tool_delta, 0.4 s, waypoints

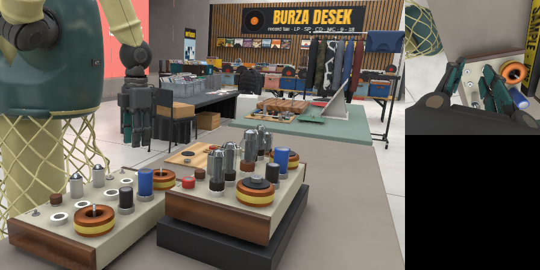R -179 243 881, 0 100 -1, 62 0 -79, 40. Base. Camera 409, 1 25 97, 100 -4 0

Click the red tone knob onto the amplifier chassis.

R636444517501501490501 B500500500
